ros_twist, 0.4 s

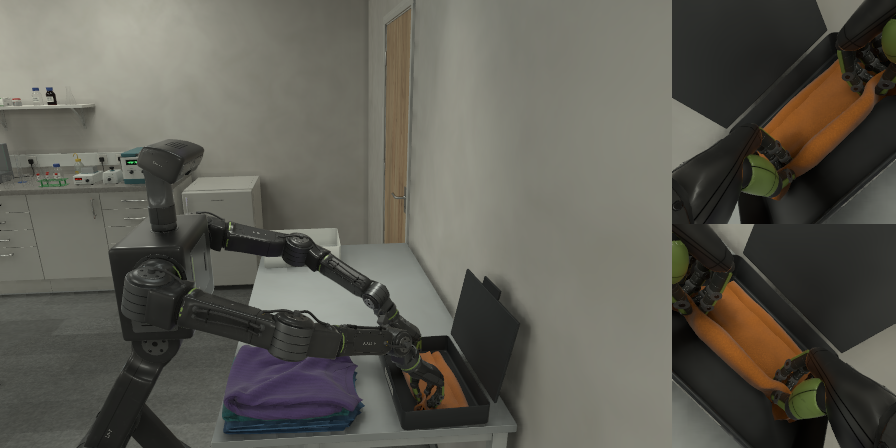R 679 -115 36, -6 0 -100, 97 22 -6, 4, tips 21 41 124, 29 59 126, 5 61 124, -12 54 120, -27 57 109. L 671 71 37, -6 0 -100, -99 12 6, 2, tips 16 -38 124, 22 -55 127, 3 -56 125, -13 -49 122, -27 -49 110. Base. Camera 401 -1132 852, 5 95 -30, 100 -6 -2

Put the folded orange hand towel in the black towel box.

right_twist: {linear: {x: -0.009, y: 0.000, z: -0.014}, angular: {x: -0.01, y: 0.20, z: 0.00}}
right_gripper: {position: 0.000}
right_thumb: {thumb_x: 0.000, thumb_y: 0.000, thumb_z: 0.000}
right_index: {index_x: 0.000, index_y: 0.000, index_z: 0.000}
right_middle: {middle_x: 0.000, middle_y: 0.000, middle_z: 0.000}
right_ring: {ring_x: 0.000, ring_y: 0.000, ring_z: 0.000}
right_little: {little_x: 0.000, little_y: 0.000, little_z: 0.000}
left_twist: {linear: {x: -0.007, y: -0.002, z: -0.010}, angular: {x: -0.01, y: 0.20, z: 0.00}}
left_gripper: {position: 0.001}
left_thumb: {thumb_x: 0.000, thumb_y: 0.000, thumb_z: 0.000}
left_index: {index_x: 0.000, index_y: 0.000, index_z: 0.000}
left_middle: {middle_x: 0.000, middle_y: 0.000, middle_z: 0.000}
left_ring: {ring_x: 0.000, ring_y: 0.000, ring_z: 0.000}
left_little: {little_x: 0.000, little_y: 0.000, little_z: 0.000}
cmd_vel: {linear: {x: 0.000, y: 0.000}, angular: {z: 0.000}}
